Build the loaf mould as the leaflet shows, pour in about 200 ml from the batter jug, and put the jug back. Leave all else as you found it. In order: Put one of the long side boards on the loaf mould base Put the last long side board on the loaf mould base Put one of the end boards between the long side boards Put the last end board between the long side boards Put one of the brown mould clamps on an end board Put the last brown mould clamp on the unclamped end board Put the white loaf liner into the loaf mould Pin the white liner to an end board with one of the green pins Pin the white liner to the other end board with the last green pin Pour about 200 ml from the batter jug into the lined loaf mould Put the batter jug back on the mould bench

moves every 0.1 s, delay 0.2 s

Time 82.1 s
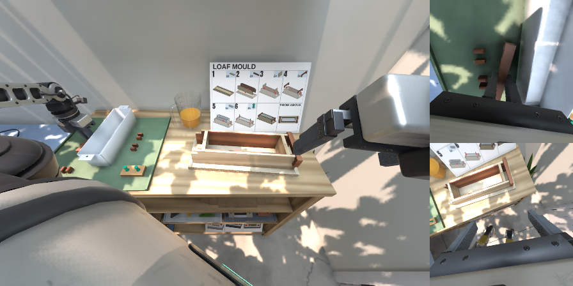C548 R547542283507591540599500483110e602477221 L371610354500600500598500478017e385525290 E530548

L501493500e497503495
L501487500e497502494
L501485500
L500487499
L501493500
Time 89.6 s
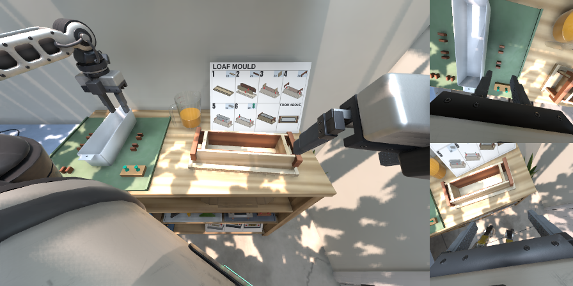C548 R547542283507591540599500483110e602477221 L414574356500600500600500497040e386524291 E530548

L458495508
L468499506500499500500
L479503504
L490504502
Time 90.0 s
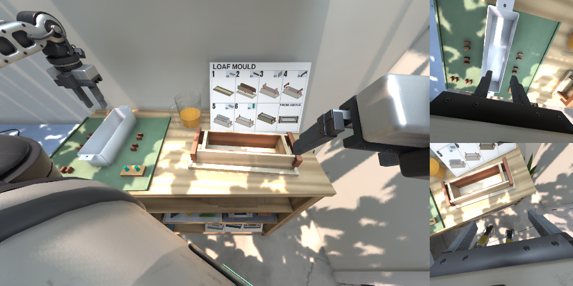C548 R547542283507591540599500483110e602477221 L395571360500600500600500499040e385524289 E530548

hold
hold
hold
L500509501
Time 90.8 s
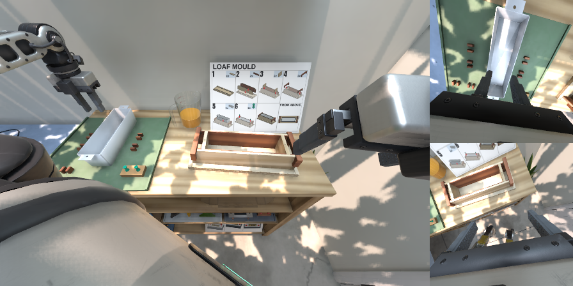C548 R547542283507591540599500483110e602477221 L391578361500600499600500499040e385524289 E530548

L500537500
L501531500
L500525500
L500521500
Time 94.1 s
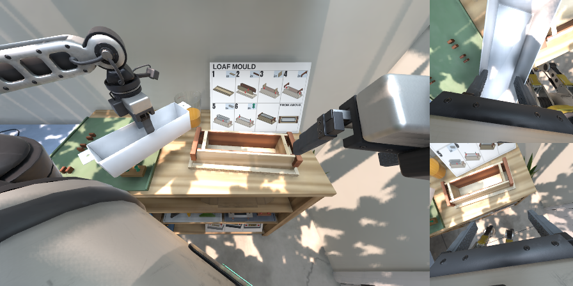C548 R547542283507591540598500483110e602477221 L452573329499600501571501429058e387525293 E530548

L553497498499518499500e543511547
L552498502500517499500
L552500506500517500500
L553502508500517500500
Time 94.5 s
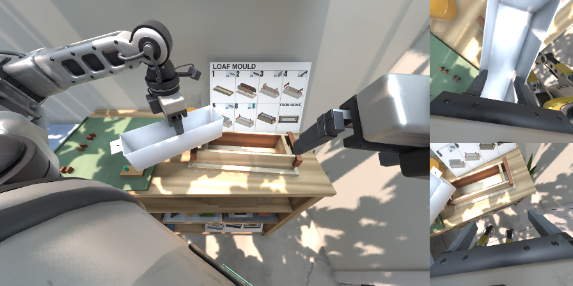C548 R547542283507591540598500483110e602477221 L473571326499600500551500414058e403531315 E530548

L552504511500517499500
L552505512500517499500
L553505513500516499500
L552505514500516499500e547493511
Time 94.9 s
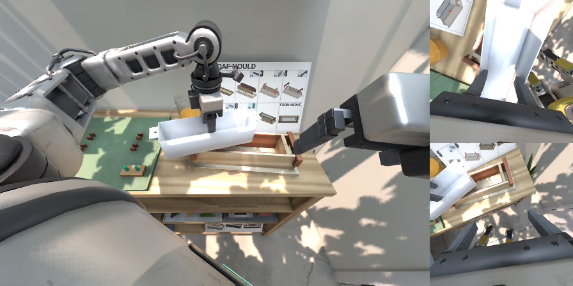C548 R547542283507591540598500483110e601477221 L499572330499600500524500403058e426534329 E530548

L548505514501515499500e544490507
L542507513501513500500e538496503
Re501501500 L530511509500510500500
L518513505500506499500
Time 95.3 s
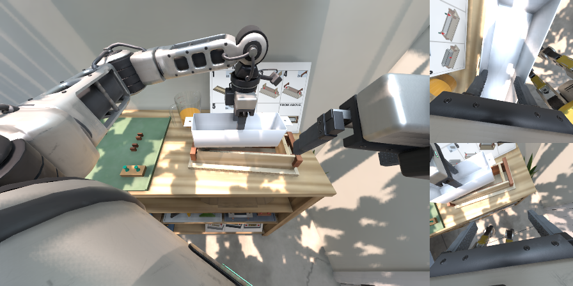C548 R547542283507591540598500483110e601477221 L521575336499600500500500400058e448533334 E530548

L507509503
hold
hold
L500500500
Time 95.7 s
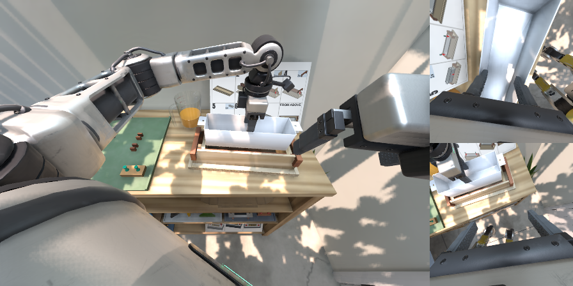C548 R547542283507591540599500483110e602477221 L528579338500600500492500400058e457535334 E530548

hold
L500503500
L500505500501500499500
L500506499
L500505499
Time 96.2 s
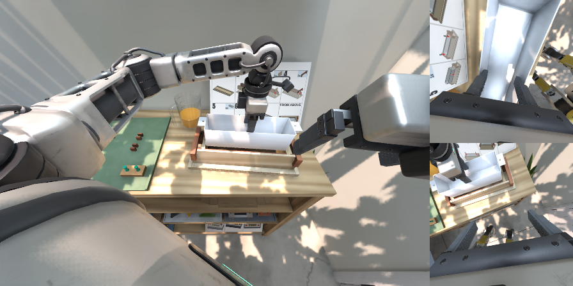C548 R547542283507591540599500483110e602477221 L528580338500600500492500400058e457535334 E530548

L500504500
L499505500
L499513499
L500521499
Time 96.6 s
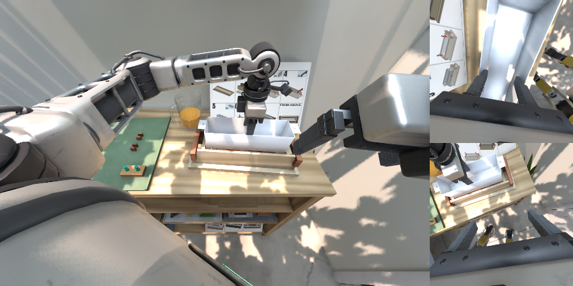C548 R547542283507591540599500483110e602477221 L528582338501600501492501400058e456536334 E530548

L501527500
L501530500
L500526500
L499519500
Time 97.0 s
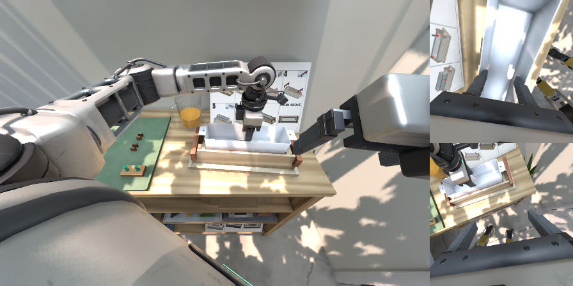C548 R547542283507591540599500483110e602477221 L528591338501600501492501400058e455540334 E530548

L499512500
L499507500
L499503500
hold
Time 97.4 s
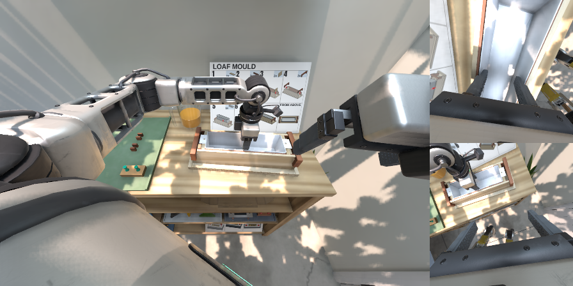C548 R547542283507591540599500483110e602477221 L528600338501600501492501400058e455544333 E530548

hold
L500501500
L500501500500500500490
L500500500500500500490
L499500500500500500490
hold
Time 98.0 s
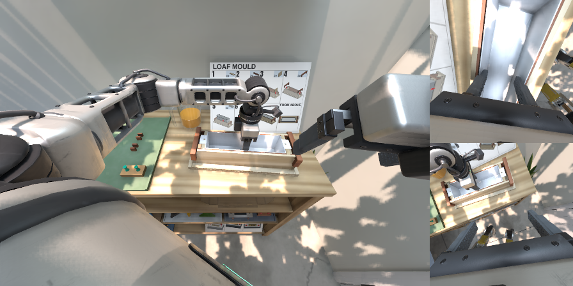C548 R547542283507591540599500483110e602477221 L528601338501600501492501400056e455545333 E530548

L500498500
L500488500
L499477500
L492475499500499500500
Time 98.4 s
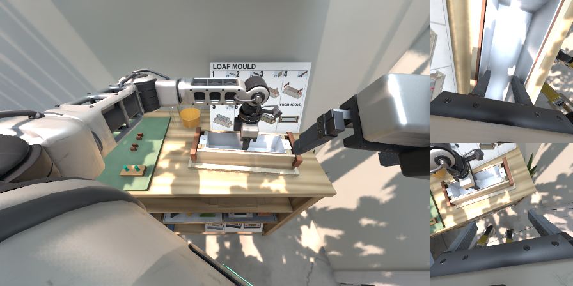C548 R547542283507591540599500483110e602477221 L528600338501600501492501400046e455545333 E530548

L483478496500498500484
L469483494500496500500
L458488492500494501500e458492497
L451493491500493501500e453492493
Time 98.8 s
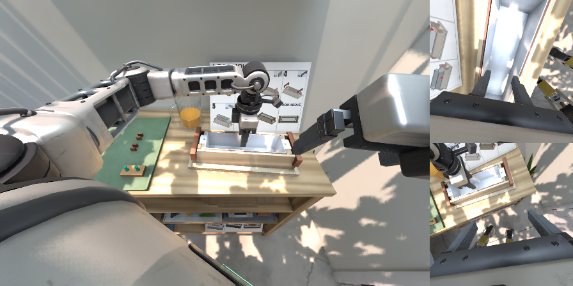C548 R547542283507591540599500483110e602477221 L524590337501600501494501400044e451540334 E530548

L449496491499493500500
L448499491499493500500
L447500492499493501500
L448500491500493501500
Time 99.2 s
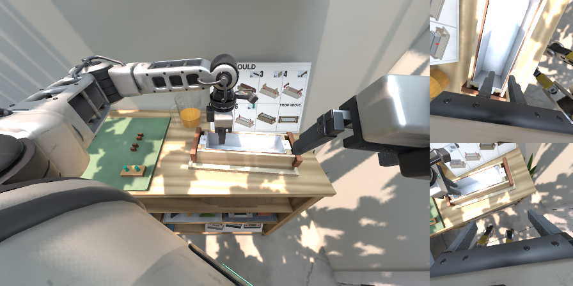C548 R547542283507591540599500483110e602477221 L503587333501600501504501400030e431537331 E530548

L449500490500493500500
L449502490499493500500
L449505491499493501500
L450508491500493501500
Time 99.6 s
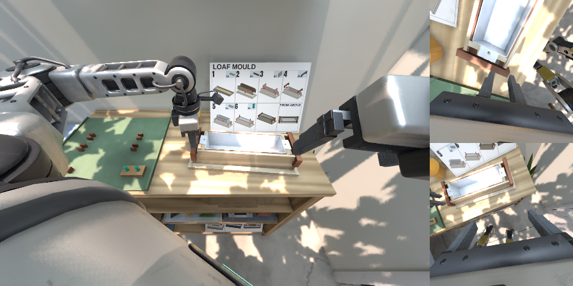C548 R547542283507591540599500483110e602477221 L480587329501600501515501401030e408534319 E530548

L451508492500493500500
L451509492499493500500
L450511492499492500500e475484450
L450513491500493500500
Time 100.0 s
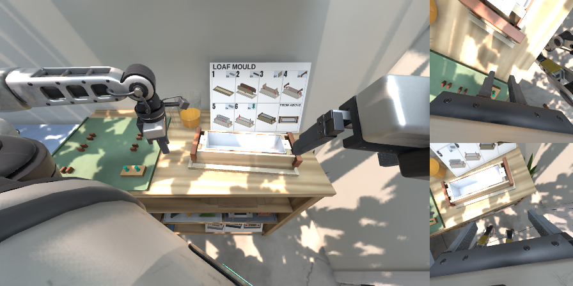C548 R547542283507591540599500483110e602477221 L458589326500600501525501403030e390528300 E530548

L451513491500493500500
L452513491500493501500
L457513493500494501500
L468513495500496501500
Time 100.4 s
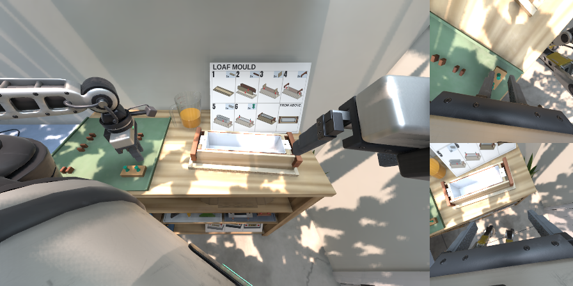C548 R547542283507591540599500483110e602477221 L436595322501600500536500407030e382520278 E530548

L479513497500497500500
L490508499
hold
hold
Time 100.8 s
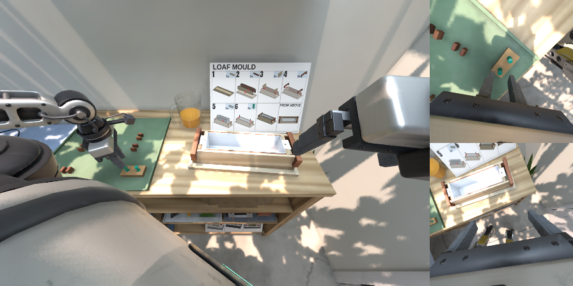C548 R547542283507591540599500483110e602477221 L421601319500600501542500409030e380516268 E530548

L500507500
L499515500499500501500
L499518500
L500518500
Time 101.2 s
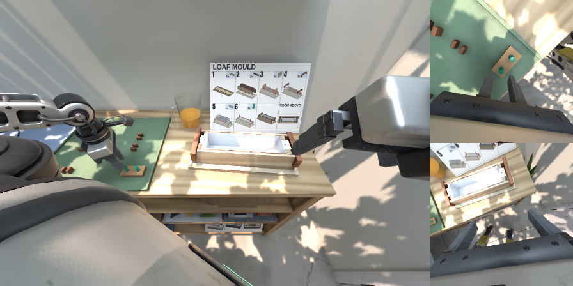C548 R547542283507591540599500483110e602477221 L420603319500600501543500410030e380516268 E530548

L500516500
L500514499
L500508500
hold
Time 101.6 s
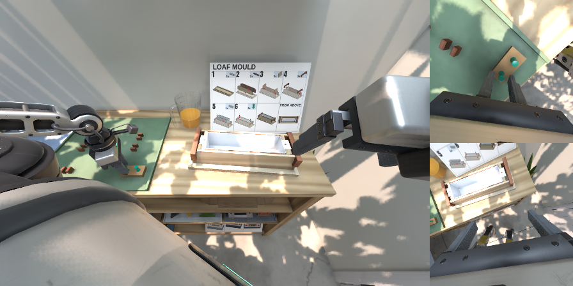C548 R547542283507591540599500483110e602477221 L420610319499600500543500410030e381517273 E530548

hold
L500499500500500500470
hold
L500500500
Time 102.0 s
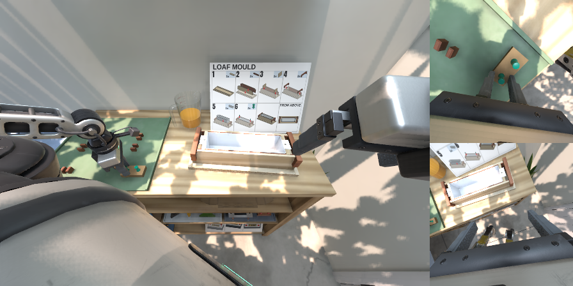C548 R547542283507591540599500483110e602477221 L420613319499600500543500410030e381517274 E530548

hold
L500499500
L500494500e499503494
L500488500e498500490
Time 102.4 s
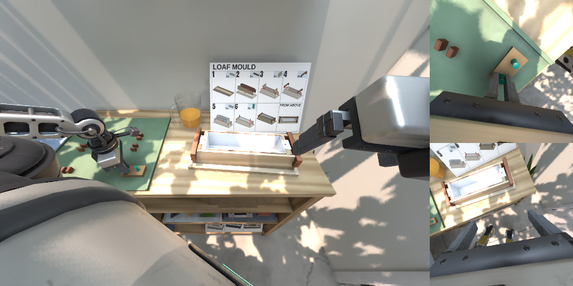C548 R547542283507591540599500483110e602477221 L420612319499600500543500410012e381517274 E530548

L501486500
L501489500
L500494500
hold
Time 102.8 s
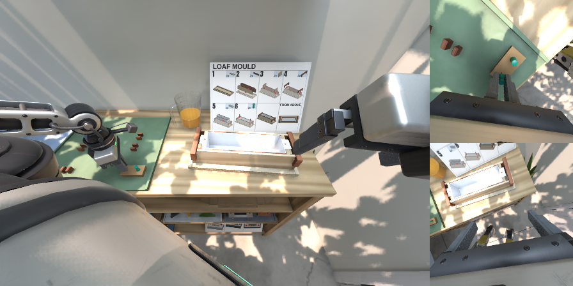C548 R547542283507591540599500483110e602477221 L420608319499600500543500410012e381517271 E530548

hold
hold
L510493502500498500500
L521486503500497500500
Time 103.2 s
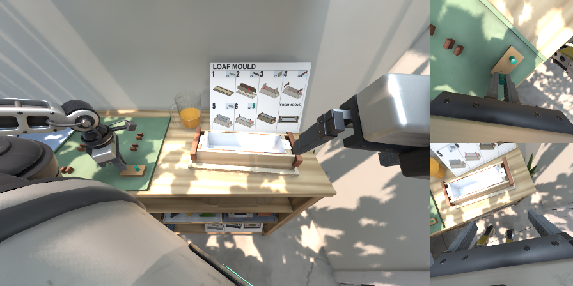C548 R547542283507591540599500483110e602477221 L420606319499600500543500410012e381516270 E530548

L534482504500495500500
L544481505500493500500
L549480504500492500500
L550480504500492500500
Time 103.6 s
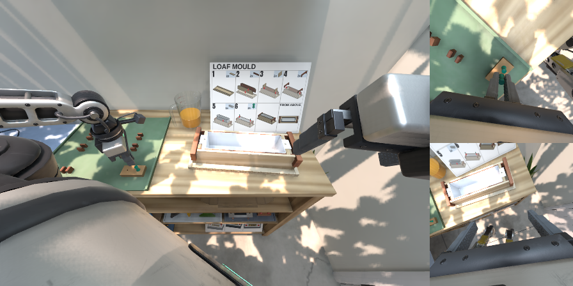C548 R547542283507591540599500483110e602477221 L429601320499600500547500412012e381518275 E530548

L550481504500492500500
L550481505500492499500
L550482506500492499500
L551483506500491500500
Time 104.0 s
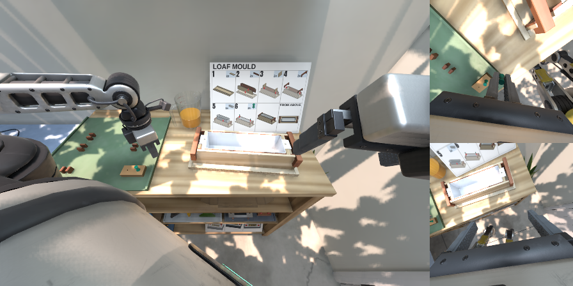C548 R547542283507591540598500483110e602477221 L454591322499600500559501419012e387525293 E530548

L552485506500491500500e543512548
L553486506500492500500e548507544
L553488506500492500500e552505539
L553491506500492499500
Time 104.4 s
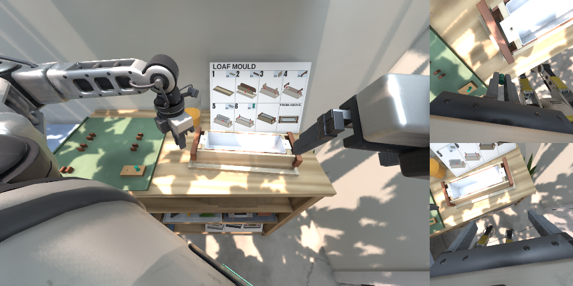C548 R547542283507591540598500483110e602477221 L477584325499600500569500427012e402532314 E530548

L552493506500492499500
L551495506500491499500
L551498506501491500500
L552500507501492500500
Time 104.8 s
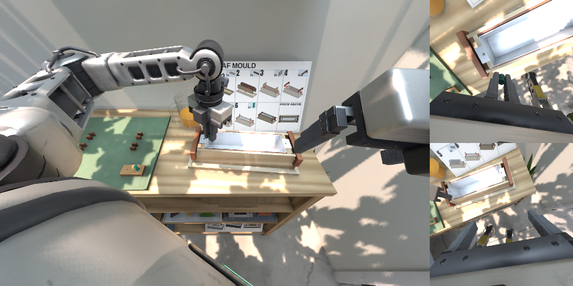C548 R547541283507591540598500483110e602477221 L500579328500600499577500437012e426533329 E530548

L554501507501492499500
L554503506500492499500
L553505507500492499500
L553506508501492499500
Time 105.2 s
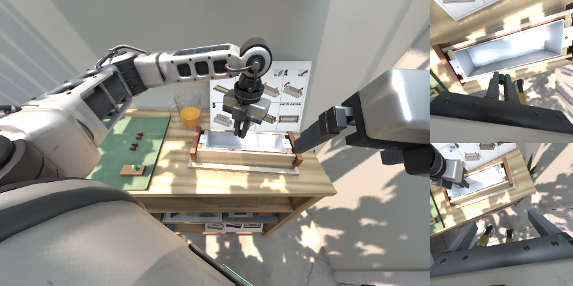C548 R547541283507591540598500483110e602477221 L524579330499600500585500448012e449534334 E530548

L553506508501492499500
L552505508501493499500
L548506507501493499500
L541509506501494499500
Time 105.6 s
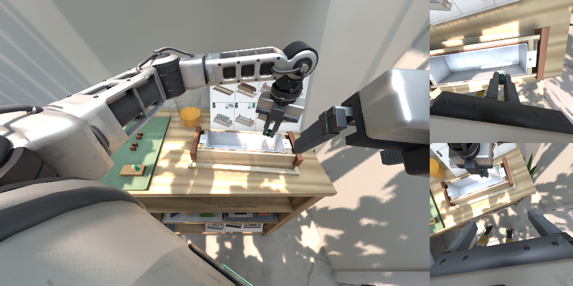C548 R547541283507591540598500483110e602477221 L547581333499600500591500458012e473534332 E530548

L529512504501496499500
L517514503501497500500
L508510503
L502503502500500499500
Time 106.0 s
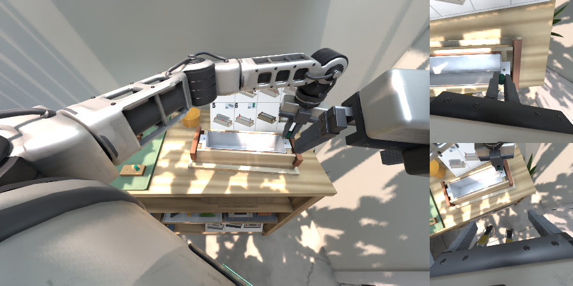C548 R547541283507591540598500483110e601477221 L563585335500600500594501466012e490534325 E530548

hold
hold
L500506499499500501500
L500511497498500501500
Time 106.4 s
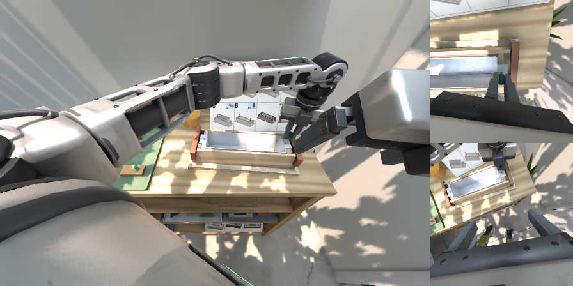C548 R547541283507591540599500483110e602477221 L564587336500600501594500467012e493535323 E530548

L500509498
L500505499
L499504499
L499504499
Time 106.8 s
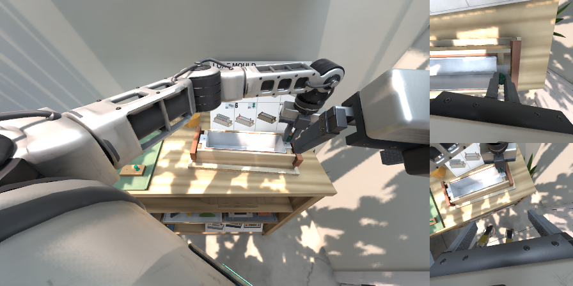C548 R547541283507591540599500483110e602477221 L564590335499600499594500467012e493536323 E530548

L499504500
L500504500
L500504500
hold
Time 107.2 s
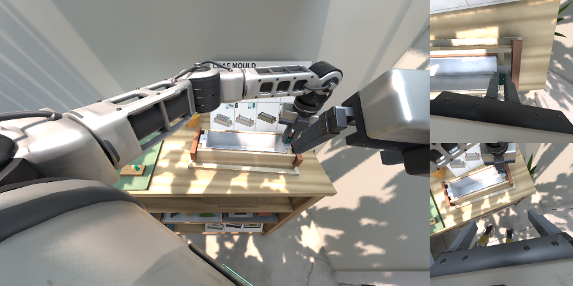C548 R547541283507591540599500483110e602477221 L564591335500600499594500467012e493537323 E530548

hold
L500505500
L500507500
L500509500
L500511500
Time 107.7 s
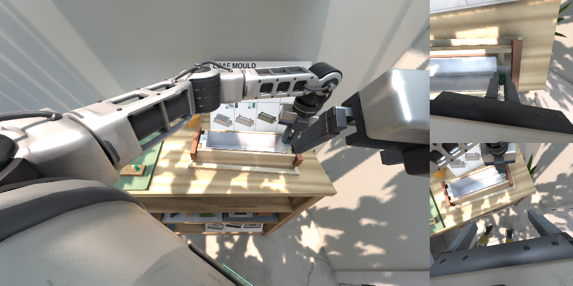C548 R547541283507591540599500483110e602477221 L564592335500600499594500467012e493537323 E530548

L500512500
L500512500
hold
hold
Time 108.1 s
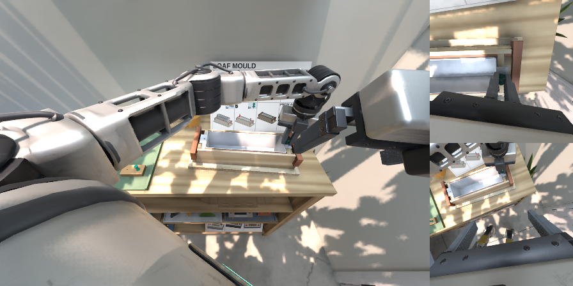C548 R547541283507591540599500483110e602477221 L564593335500600499594500467012e493538323 E530548

L499508499
L499506499
L499504499
L499503499
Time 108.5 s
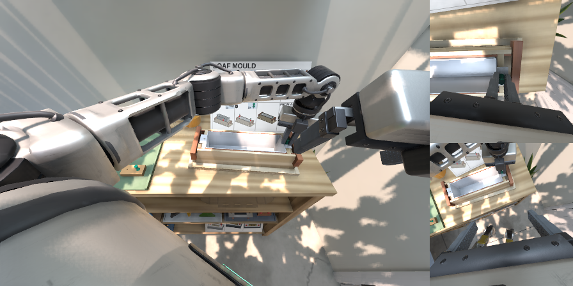C547 R547541283507591540599500483110e602477221 L564593335500600500594500467012e493538323 E530548

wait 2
L500501499
L500500499500500501514
L500500500500500500512
hold
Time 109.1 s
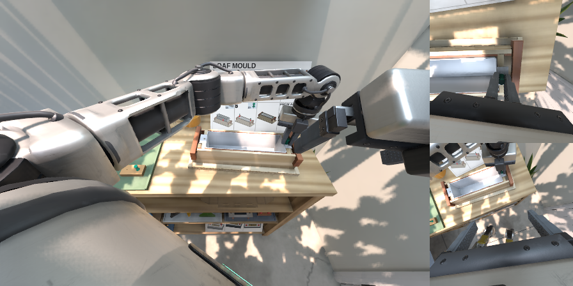C548 R547541283507591540599500483110e602477221 L564593335499600499594500467012e493538323 E530548

hold
L500498500
L500489500
L498478500
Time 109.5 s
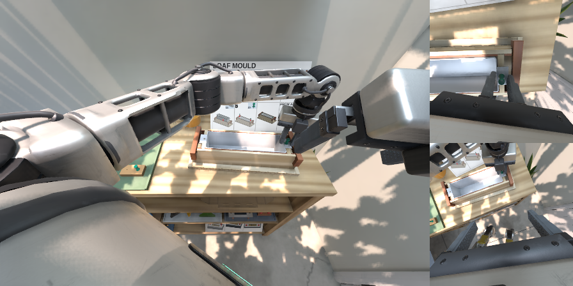C548 R547541283507591540599500483110e602477221 L564593335500600499594500467024e493538323 E530548

L489475499499499500500
L478479497499497501506
L465486497498494501500
L455493496497492500500
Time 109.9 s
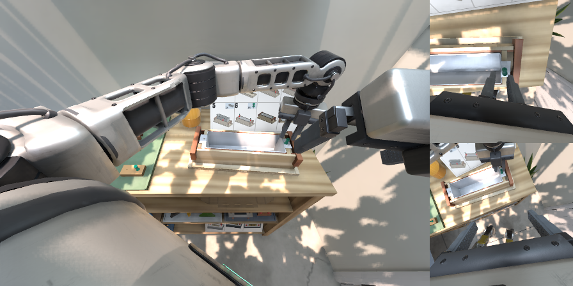C548 R547541283507591540599500483110e602477221 L561584335500600499595500468024e490534325 E530548

L449497496497492501500
L448499495497491501500
L447499494496491501500
L446498493496491501500
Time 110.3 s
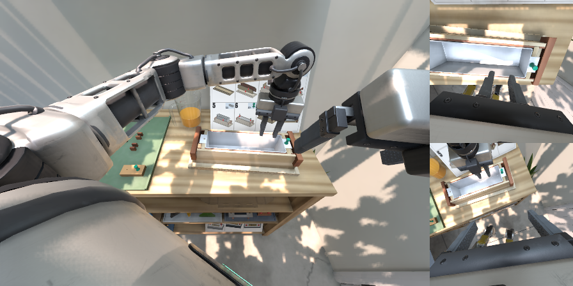C548 R547541283507591540599500483110e602477221 L541581333499600495598500479030e472535332 E530548

L447499494497491501500
L447501495496491501500
L447503495496491501500
L447504494497491501500
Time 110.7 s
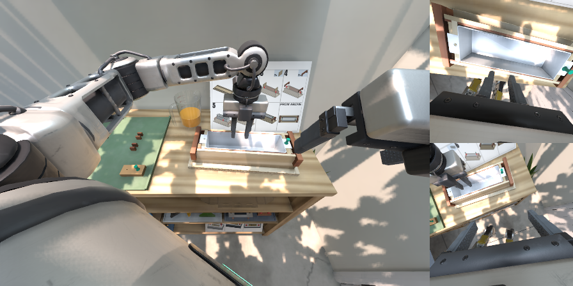C548 R547541283507591540599500483110e602477221 L517580330500600491600499493030e449536334 E530548

L447506493497492500500
L448508494496492500500
L447509495496491501500
L447510495497491500500
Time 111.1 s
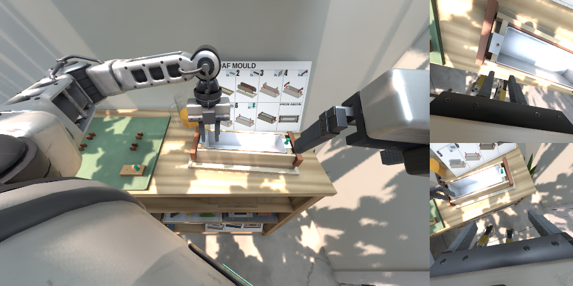C548 R547541283507591540599500483110e602477221 L494582328502599487600499506030e425537328 E530548

L447510495497491500500
L447510495497491500500
L449511494497491500500
L451511494497492500500
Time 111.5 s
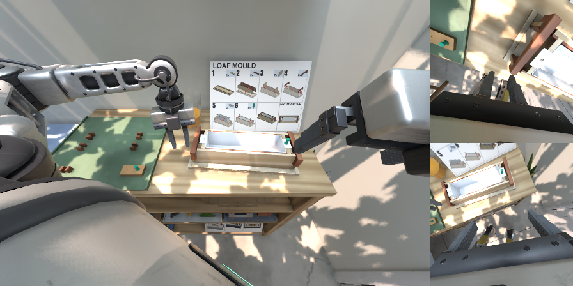C548 R547541283507591540599500483110e602477221 L471587326504598482598500520030e402533314 E530548

L450512495497492500500
L448512496497491499500
L451512496497492499500
L456513496498493500500
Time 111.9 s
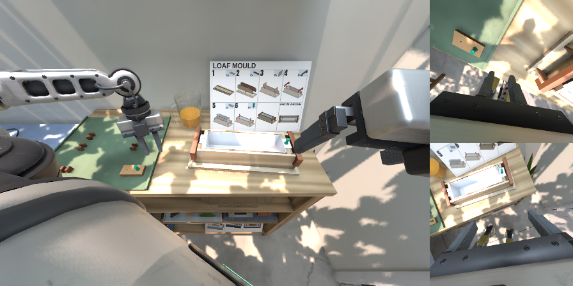C548 R547541283507591540599500483110e602477221 L448592323507597479594500533030e388525295 E530548

L468515496498494500500
L480514497499496500500
L490509499
hold
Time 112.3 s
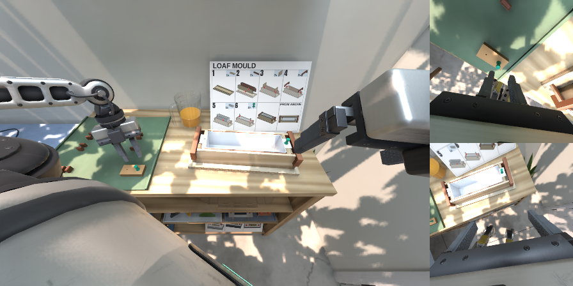C548 R547541283507591540599500483110e602477221 L431598321511597476591500542030e383518283 E530548

L500500500
hold
L500501500
L501508499
L501516498
